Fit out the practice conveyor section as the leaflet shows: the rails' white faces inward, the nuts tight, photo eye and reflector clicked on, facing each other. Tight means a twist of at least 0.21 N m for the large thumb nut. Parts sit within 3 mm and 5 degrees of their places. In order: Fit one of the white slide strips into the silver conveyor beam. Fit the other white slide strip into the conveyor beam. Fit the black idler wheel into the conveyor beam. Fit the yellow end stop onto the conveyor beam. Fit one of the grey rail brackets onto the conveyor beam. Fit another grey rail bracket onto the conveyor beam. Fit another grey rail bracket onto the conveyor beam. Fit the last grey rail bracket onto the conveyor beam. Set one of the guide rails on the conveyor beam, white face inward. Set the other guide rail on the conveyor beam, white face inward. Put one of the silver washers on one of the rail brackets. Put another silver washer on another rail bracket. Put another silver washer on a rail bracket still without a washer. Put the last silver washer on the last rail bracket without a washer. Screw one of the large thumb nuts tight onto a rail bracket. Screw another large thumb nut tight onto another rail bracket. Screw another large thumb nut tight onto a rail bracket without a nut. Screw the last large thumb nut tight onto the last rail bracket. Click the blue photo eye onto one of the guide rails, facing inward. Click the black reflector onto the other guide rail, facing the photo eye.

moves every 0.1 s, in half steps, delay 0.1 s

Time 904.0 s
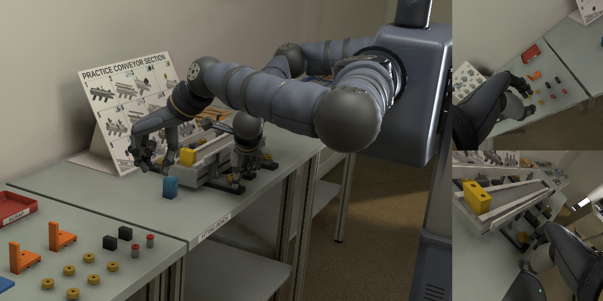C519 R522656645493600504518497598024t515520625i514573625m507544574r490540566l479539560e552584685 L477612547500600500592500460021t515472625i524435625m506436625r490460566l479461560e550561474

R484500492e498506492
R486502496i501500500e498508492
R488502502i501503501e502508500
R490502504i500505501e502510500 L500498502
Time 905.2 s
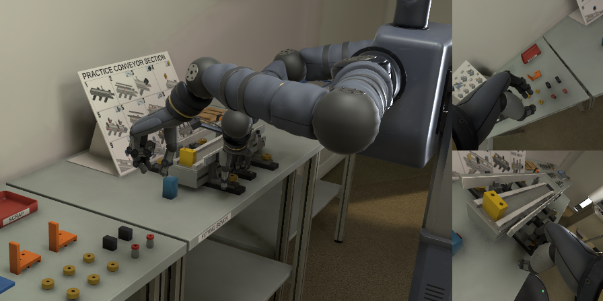C519 R514656645492600504517498599021t515520625i516568625m507544574r490540566l479539560e552588683 L477612546500600500592500460021t515472625i524435625m506436625r490460566l479461560e550561474

R506504518i498516501
R510504518i497516500
R512504518i497517501
R514502516i496515500
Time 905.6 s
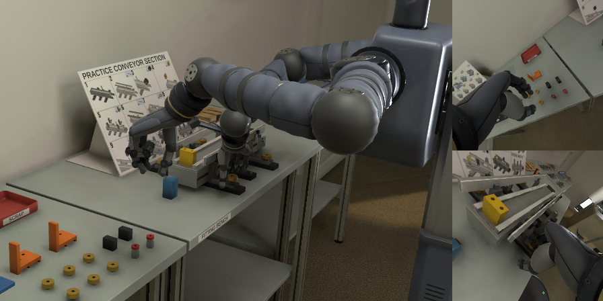C519 R514656647492600504516497599024t515520625i516574626m507544574r490540566l479539560e553587685 L476612546500600500592500460021t515472625i524435625m506436625r490460566l479461560e550561474

R516500512
R514500506i497502499
R510500502i501492500 L500500498
R510500502i502489500 L500502498
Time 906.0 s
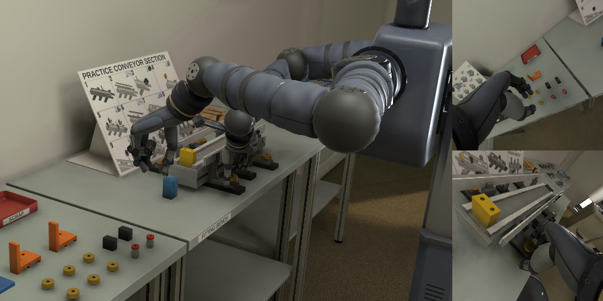C519 R517656650493600504517498599030t515520625i512586625m507544574r490540566l479539560e554588687 L477612547500600500592500460021t515472625i524435625m506436625r490460566l479461560e550561474

R510500502i502490500
R512500500i501491500
R512500494i501491500
R512500490i501491499
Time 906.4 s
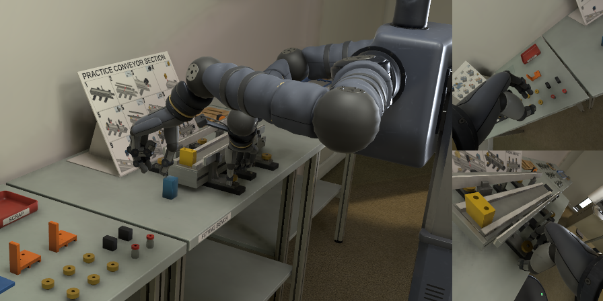C519 R518657651493600504517497598027t515520625i515579626m507544574r490540566l479539560e555588689 L477612547500600500592500460021t515472625i524435625m506436625r490460566l479461560e550561474

R512500488i501491499
R510500488i500490499
R508500486i500489499
R504500484i501488498
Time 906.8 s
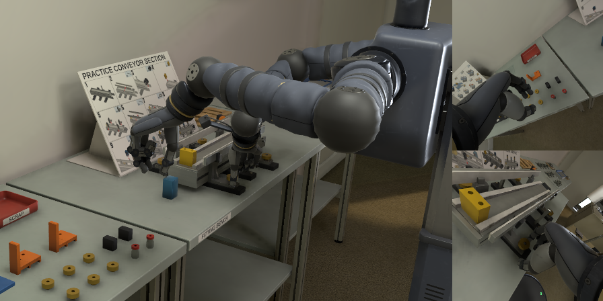C519 R521657650493600504517497598026t515520625i515578626m507544574r490540566l479539560e555589689 L477612547500600500592500460021t515472625i524435625m506436625r490460566l479461560e550561474

R500500482
R498500482i502488498
R496500482
R492500484
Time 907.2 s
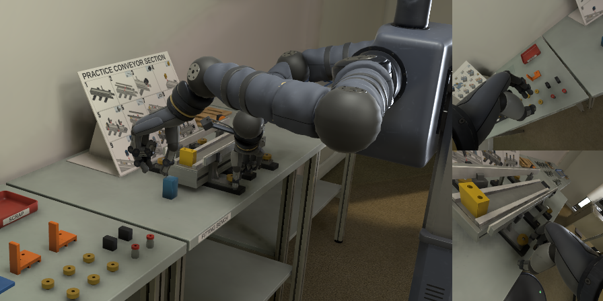C519 R522657647493600504518497598025t515520625i514576625m507544574r490540566l479539560e555590687 L477612547500600500592500460021t515472625i524435625m506436625r490460566l479461560e550561474

R488498486i503490499
R488498490i502496500 L498500500
R486500492i502498500
R488500494i501502501 L498500502
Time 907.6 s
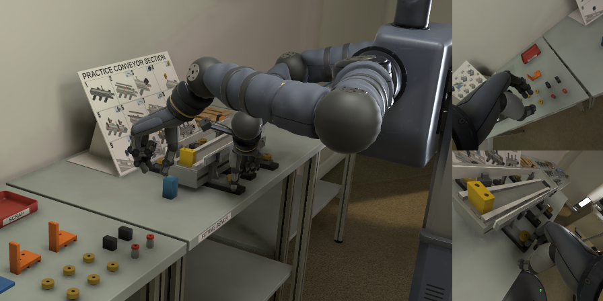C519 R521657644493600504517497598020t515520625i516567624m507544574r490540566l479539560e554590685 L477612546500600500592500460021t515472625i524435625m506436625r490460566l479461560e550561474

R488500496i500504501
R488502500i500505501
R486502504i500506501 L500500502
R486502506i500507501
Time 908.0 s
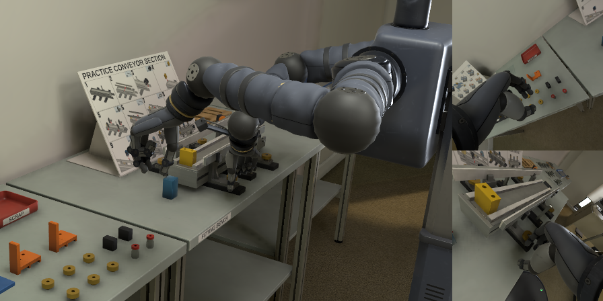C519 R518656643493600504517497598021t515520625i516567625m507544574r490540566l479539560e553590683 L477612546500600500592500460021t515472625i524435625m506436625r490460566l479461560e550561474

R486502506i500509501e494490494
R486502508i500510501
R490502512i500510501
R494502516i499511501
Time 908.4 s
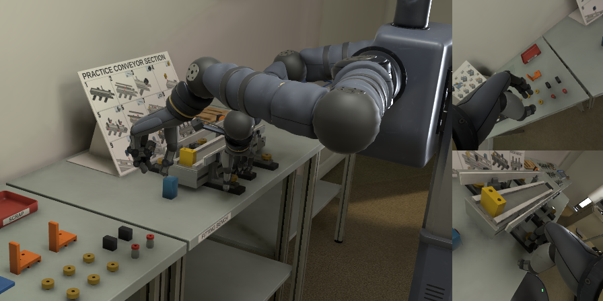C519 R516656643493600504517497599021t515520625i516569625m507544574r490540566l479539560e552588682 L477612546500600500592500460021t515472625i524435625m506436625r490460566l479461560e550561474

R494502518i499512501
R496502520i498514501
R498502520i498515501
R504502518i498516500
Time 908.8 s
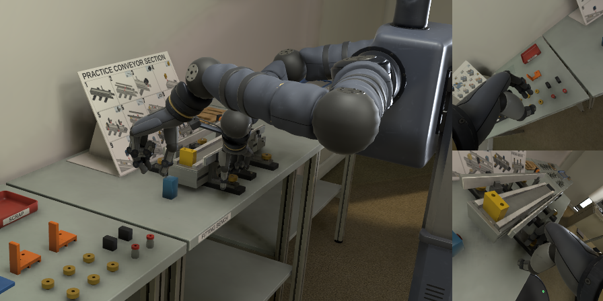C519 R514656645492600504517498599021t515520625i516568625m507544574r490540566l479539560e553588683 L477612546500600500592500460021t515472625i524435625m506436625r490460566l479461560e550561474

R510502518i497517500
R514502518i497516500
R514502516i496513500
R514502512i496507500
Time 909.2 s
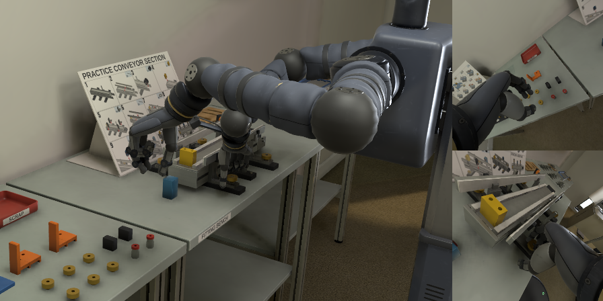C519 R514657649493600504516497599028t515520625i516583625m507544574r490540566l479539560e553588685 L477612547500600500592500460021t515472625i524435625m506436625r490460566l479461560e550561474

R512500504i498500500 L502498498
R510500502i501491500
R508500502i502489500
R510500504i502489500 L500500500
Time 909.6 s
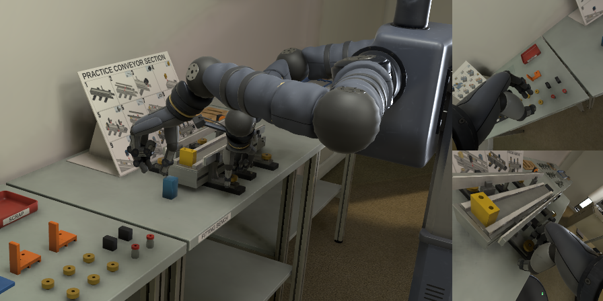C519 R517657650493600504517497599029t515520625i513583625m507544574r490540566l479539560e555588687 L477612547500600500592500460021t515472625i524435625m506436625r490460566l479461560e550561474

R512500500i501490500
R512500494i501491500
R512500490i501491499
R512500488i501490499
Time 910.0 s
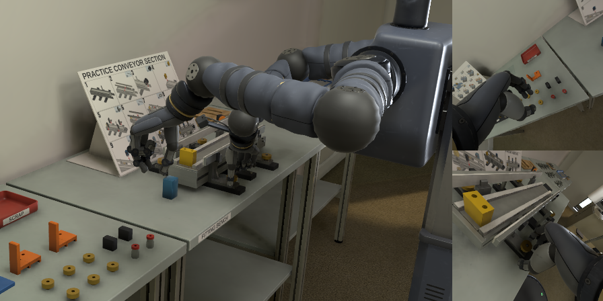C519 R519657651492600504517497598027t515520625i515579626m507544574r490540566l479539560e555588689 L477612547500600500592500460021t515472625i524435625m506436625r490460566l479461560e550561474

R510500488
R508500486i500489499
R504500484i500488498
R500500482i501488498
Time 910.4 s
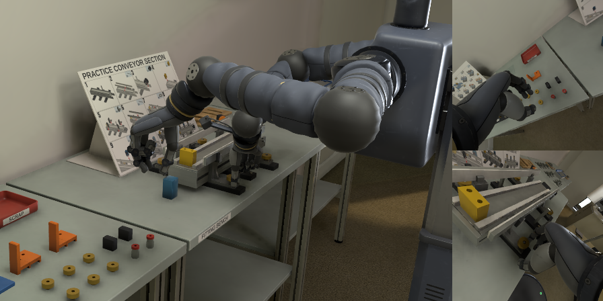C519 R521657649493600504517497598026t515520625i514577626m507544574r490540566l479539560e556589689 L477612547500600500592500460021t515472625i524435625m506436625r490460566l479461560e550561474

R498500482i502488498
R496498482
R492498484
R490500488i502493499
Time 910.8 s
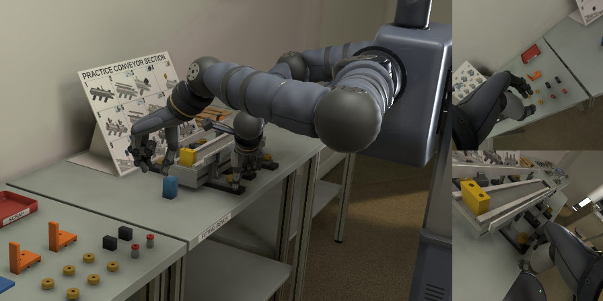C519 R522657646493600504517497598022t515520625i515570625m507544574r490540566l479539560e555590687 L477612547500600500592500460021t515472625i524435625m506436625r490460566l479461560e550561474

R488500492i502496500
R486500494i501499501
R488500494i501503501 L498500502
R488502496i500505501
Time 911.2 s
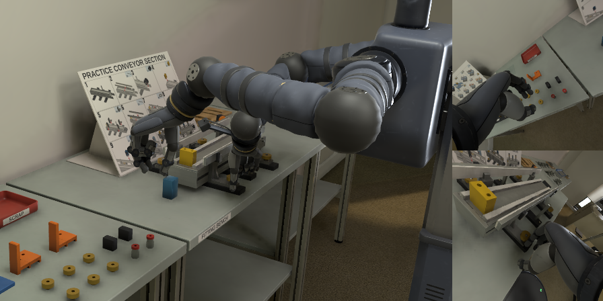C519 R520657644493600504517497598020t515520625i516565624m507544574r490540566l479539560e554590684 L477612546500600500592500460021t515472625i524435625m506436625r490460566l479461560e550561474

R486502500i500506501 L500500502
R486502504i500507501
R486502506i500508501e496490498
R486502506i500510501
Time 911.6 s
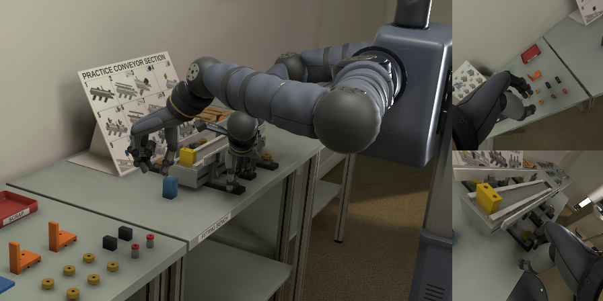C519 R518657643493600504517497598020t515520625i516567625m507544574r490540566l479539560e553590683 L477612546500600500592500460021t515472625i524435625m506436625r490460566l479461560e550561474

R486502510i500511501
R490502514i500512501
R492502516i499513501
R494502518i499514501
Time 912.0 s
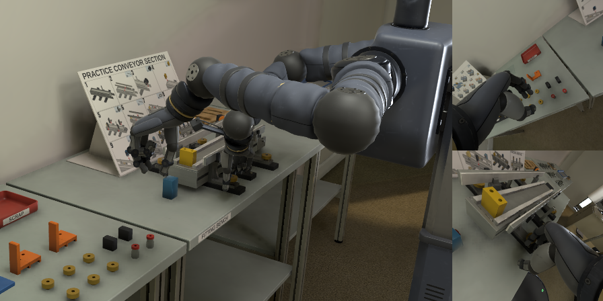C519 R515657644493600504517498599021t515520625i516568625m507544574r490540566l479539560e552589682 L477612546500600500592500460021t515472625i524435625m506436625r490460566l479461560e550561474

R496502520i498515501
R498502520i498517501
R504502520i498518501
R510504520i497519501
